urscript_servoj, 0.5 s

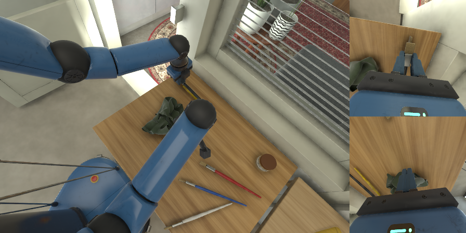R joints -13 10 96 8 -104 -74, 486 -89 89, 0 14 -99, -100 1 0, 1. L joints -11 36 48 -5 -71 -78, 677 118 47, 24 3 -97, 97 0 24, 20. Torso joints 724. Base. Camera 293 -200 679, 35 27 -90, 76 -65 9
servoj([-0.2303, 0.1824, 1.6686, 0.1443, -1.8188, -1.2972]) # right
rq_move(251) # right
servoj([-0.1913, 0.6258, 0.8349, -0.0837, -1.2325, -1.3590]) # left
rq_move(200) # left
set_torso([0.724])
set_base([0.000, 0.000, 0.0000])

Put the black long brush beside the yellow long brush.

servoj([-0.2307, 0.1820, 1.6695, 0.1440, -1.8190, -1.2968]) # right
rq_move(243) # right
servoj([-0.2042, 0.6375, 0.7792, -0.0996, -1.2888, -1.3393]) # left
rq_move(226) # left
